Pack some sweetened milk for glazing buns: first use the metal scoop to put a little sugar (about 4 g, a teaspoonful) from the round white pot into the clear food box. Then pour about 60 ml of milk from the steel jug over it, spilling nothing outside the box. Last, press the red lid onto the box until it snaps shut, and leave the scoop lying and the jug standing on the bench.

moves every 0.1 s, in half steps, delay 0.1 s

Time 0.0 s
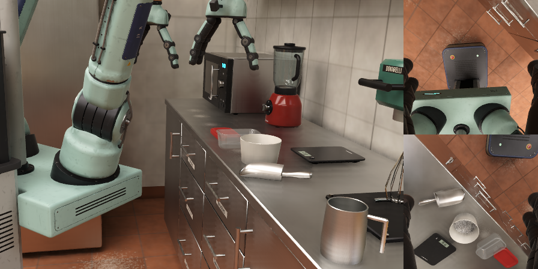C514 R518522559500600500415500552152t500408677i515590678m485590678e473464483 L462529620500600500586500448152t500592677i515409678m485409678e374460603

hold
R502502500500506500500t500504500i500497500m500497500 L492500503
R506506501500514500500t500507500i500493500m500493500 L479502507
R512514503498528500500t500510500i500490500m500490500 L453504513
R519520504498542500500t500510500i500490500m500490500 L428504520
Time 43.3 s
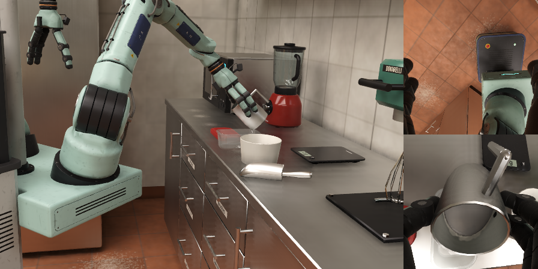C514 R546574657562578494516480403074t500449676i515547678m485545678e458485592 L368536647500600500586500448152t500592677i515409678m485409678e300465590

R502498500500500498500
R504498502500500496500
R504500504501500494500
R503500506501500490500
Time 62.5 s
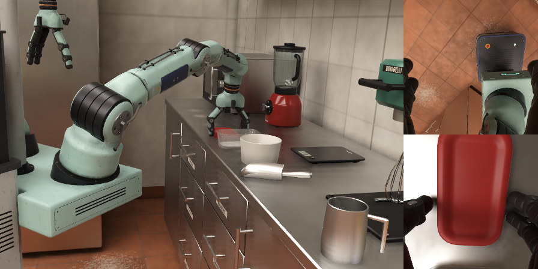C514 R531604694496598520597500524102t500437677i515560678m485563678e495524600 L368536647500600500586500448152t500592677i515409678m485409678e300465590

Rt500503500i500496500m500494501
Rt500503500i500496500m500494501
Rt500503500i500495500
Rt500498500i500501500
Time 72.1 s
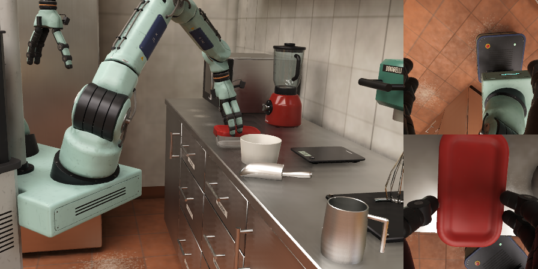C514 R532590656525597505523499403087t500444676i515549677m485557679e474483585 L368536647500600500586500448152t500592677i515409678m485409678e300465590

hold
hold
Rt500517499i500492500m500481499
Rt500505500i500498500m500495500
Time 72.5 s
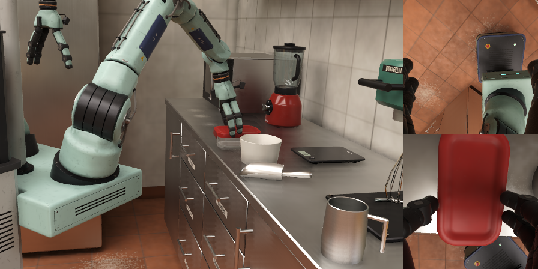C514 R532590656525597505523499403087t500444676i515549677m485557679e474483585 L368536647500600500586500448152t500592677i515409678m485409678e300465590

Rt500499500i500501500m500501500
hold
R502508500i500502500m500501500
Rt500499500
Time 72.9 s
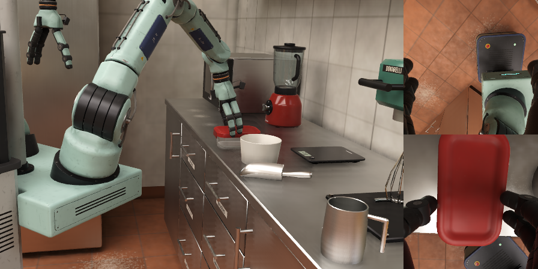C514 R532590656525597505523499403090t500442676i515550677m485560679e474483585 L368536647500600500586500448152t500592677i515409678m485409678e300465590

Rt500497500i500505501m500503500
Rt500493500i500512501m500507500
R500506500t500493500i500518501m500510499
Ri500518500m500508499
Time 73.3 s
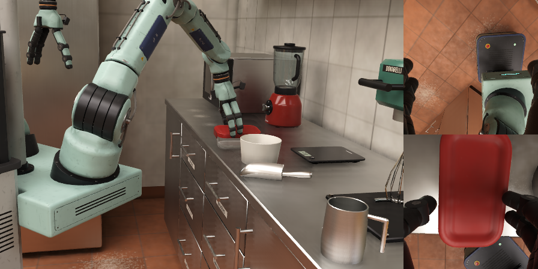C514 R533591656525597505523499403101t500438677i515556677m485566678e474484585 L368536647500600500586500448152t500592677i515409678m485409678e300465590

Ri500514500m500505499
Ri500505500m500501500
R500496500i500496500m500497500
R500488500i500493500m500495500
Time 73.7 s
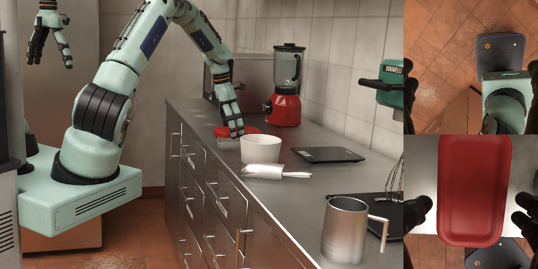C514 R533591656524597505523499403115t500435677i515572678m485572678e475483585 L368536647500600500586500448152t500592677i515409678m485409678e300465590

R500476500m500495500
R500454500m500496500
R496434498m500497500
R481418494
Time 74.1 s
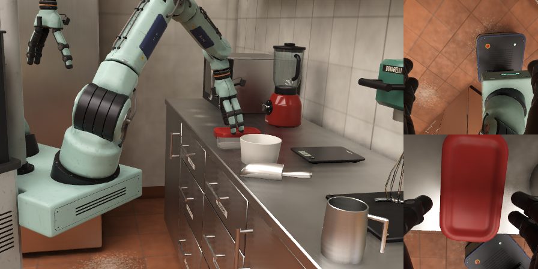C514 R533584656524597505523500403109t500434677i515565678m485567678e473480582 L368536647500600500586500448152t500592677i515409678m485409678e300465590

R461414490
R440424485e469458457
R427438482
R429450482
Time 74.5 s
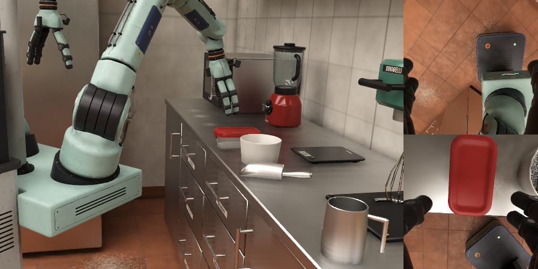C514 R523567653524597506523500403109t500434677i515565678m485565677e467471572 L368536647500600500586500448152t500592677i515409678m485409678e300465590

R440460485
R459472491
R475484495
R490494497
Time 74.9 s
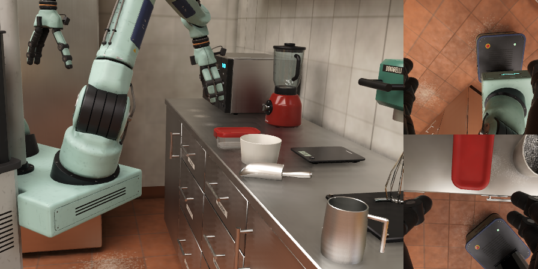C514 R512559650524597506523500403109t500434677i515565678m485565677e462467567 L368536647500600500586500448152t500592677i515409678m485409678e300465590

hold
R500500500
hold
hold
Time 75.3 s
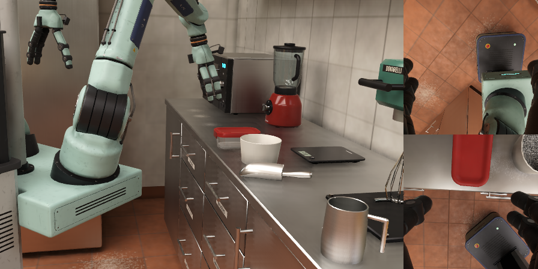C514 R511559650524597505523500403109t500434677i515565678m485565677e462467567 L368536647500600500586500448152t500592677i515409678m485409678e300465590

hold
hold
hold
hold
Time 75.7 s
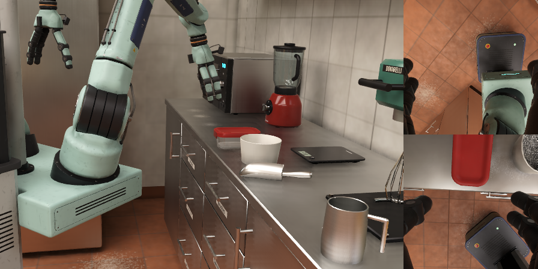C514 R511559650524597505523500403109t500434677i515565678m485565677e462467567 L368536647500600500586500448152t500592677i515409678m485409678e300465590

hold
hold
hold
hold
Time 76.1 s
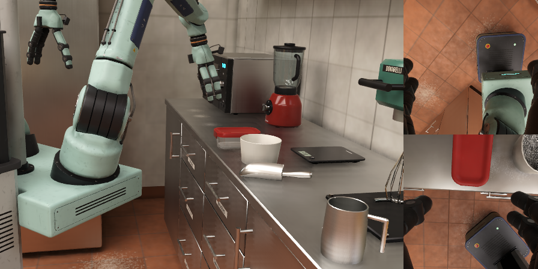C514 R511559650524597505523500403109t500434677i515565678m485565677e462467567 L368536647500600500586500448152t500592677i515409678m485409678e300465590

hold
hold
hold
hold
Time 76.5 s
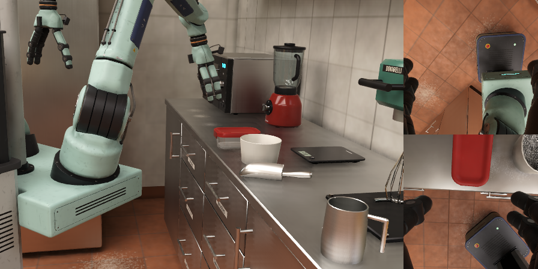C514 R511559650524597505523500403109t500434677i515565678m485565677e462467567 L368536647500600500586500448152t500592677i515409678m485409678e300465590

done
